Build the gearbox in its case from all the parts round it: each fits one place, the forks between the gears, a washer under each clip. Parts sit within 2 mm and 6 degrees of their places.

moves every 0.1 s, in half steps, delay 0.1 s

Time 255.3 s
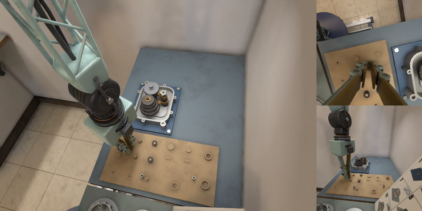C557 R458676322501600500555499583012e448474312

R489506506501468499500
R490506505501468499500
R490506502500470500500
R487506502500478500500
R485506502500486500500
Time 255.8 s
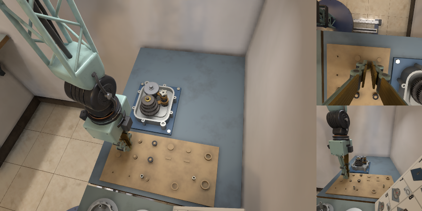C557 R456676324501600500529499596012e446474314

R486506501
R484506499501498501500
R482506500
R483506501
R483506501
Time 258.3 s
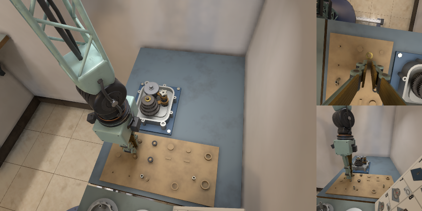C557 R462675322501600501525499597012e450474310

R500502500
R499504499
R499506499
R497506500
R496506499
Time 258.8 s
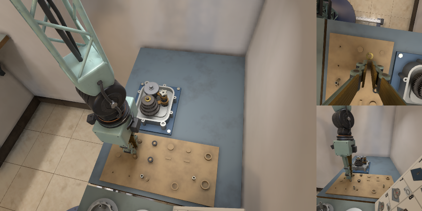C557 R462676322501600501525499597012e450474310

R494504500
R493502499
R492502500
R490502502
R490502505
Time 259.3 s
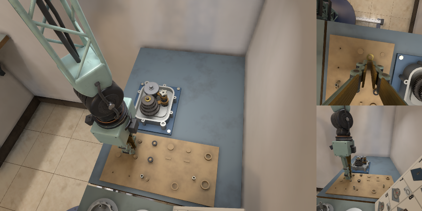C557 R460677321501600501525499597012e450475311

R490502505
R490504505
R489504503
R489504503
R488504505
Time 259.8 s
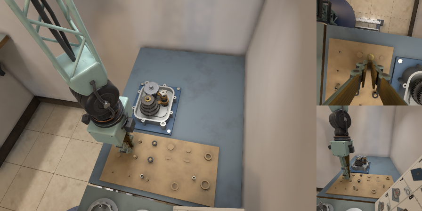C557 R458677322501600501525499597012e448474313

R489504506
R488504505
R489504503
R489504503
R490504505
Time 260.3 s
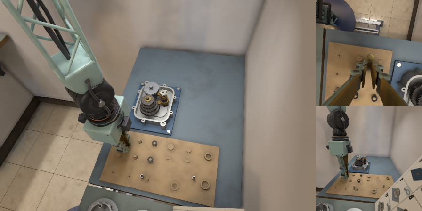C557 R455677323501600501525499597012e447474314

R490504505
R489504503
R489504503
R489504503
R490504505
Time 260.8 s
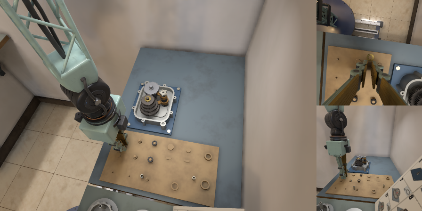C557 R452677324501600501525499597012e445474316

R493504505500500500500
hold
hold
R497504500
hold
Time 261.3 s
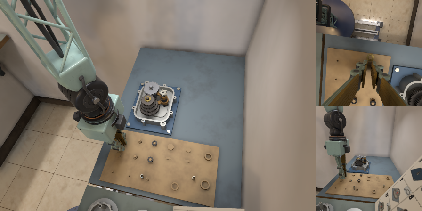C557 R451677325501600501525499597012e444474317

R494504500
R493504502
R493504502
hold
R499504499
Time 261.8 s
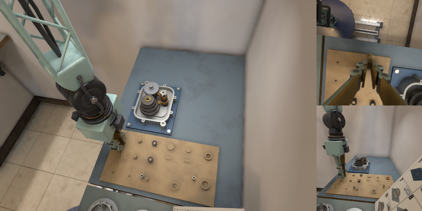C557 R450677325501600501525499597012e443474317

hold
R499502499
R501498499
R501496499
R500492500500500500505
R493494502
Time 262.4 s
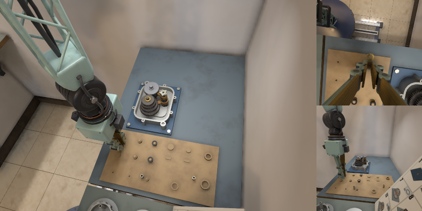C557 R450676325501600501525499597012e443474317

R487498502500500500512
R482498505
R476498506500500500506
R478500504
R483502504
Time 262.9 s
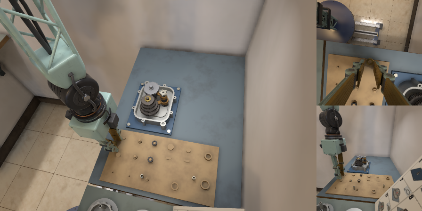C557 R445675326502600501525499597031e440473318

R489502503
hold
R499502501
R500500500
hold
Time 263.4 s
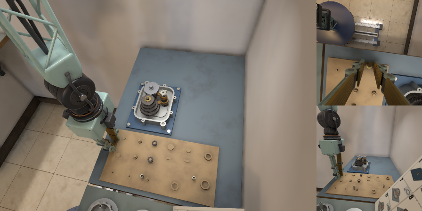C557 R443676326501600501525499597031e438473320

hold
R500502500
hold
R500506503
R500506503
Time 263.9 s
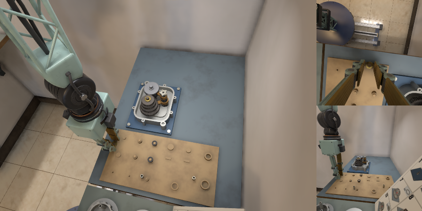C557 R443676326501600501525499597031e438473320

R500504506
R502504507
R502504510
R503504511
R504504514
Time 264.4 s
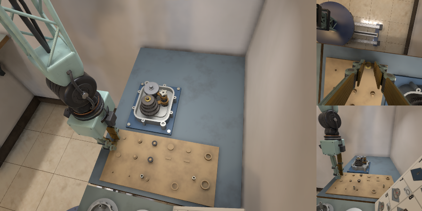C557 R443676328501600500525499597031e438474321

R504504514
R502504513
R503504511
R505504512
R504504514
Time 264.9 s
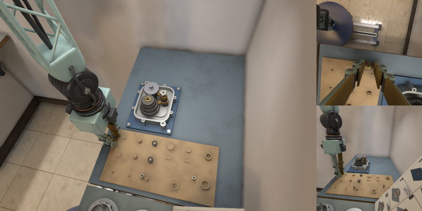C557 R444676331501600500525499597031e437474322

R504504514
R504504514
R504502514
R502502515
R502504515
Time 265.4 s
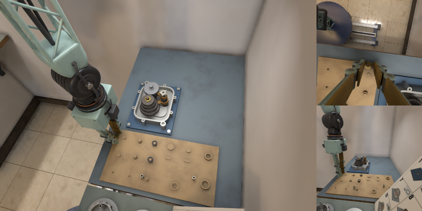C557 R445676334501600501525499597031e437474323

R504504514
R505504512
R503504511
R502506513
R501506514
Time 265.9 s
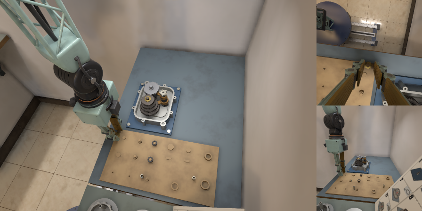C557 R445676337501600500525500597031e436474324

R502506515
R502506513
R502506510
R502506510
hold
